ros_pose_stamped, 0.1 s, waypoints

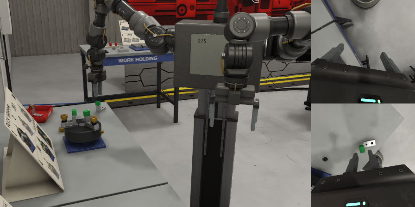R -86 -624 104, 0 0 -100, -99 15 0, 30. L 534 87 256, 0 0 -100, 0 100 0, 110. Base. Camera 1514 97 651, -92 -23 -33, -25 97 1
right_pose: {position: {x: -0.0856, y: -0.6243, z: 0.1044}, orientation: {x: -0.650, y: 0.760, z: 0.000, w: 0.001}}
right_gripper: {position: 0.0302}
left_pose: {position: {x: 0.5341, y: 0.0871, z: 0.2561}, orientation: {x: 0.000, y: -1.000, z: 0.000, w: 0.000}}
left_gripper: {position: 0.1100}
base: {forward: 0.0000, left: 0.0000, turn_left: 0.000}

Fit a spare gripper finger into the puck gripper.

right_pose: {position: {x: -0.0837, y: -0.6234, z: 0.0557}, orientation: {x: -0.653, y: 0.757, z: 0.001, w: 0.000}}
left_pose: {position: {x: 0.5342, y: 0.0872, z: 0.2560}, orientation: {x: 0.000, y: -1.000, z: 0.000, w: 0.000}}
base: {forward: 0.0001, left: 0.0000, turn_left: 0.000}
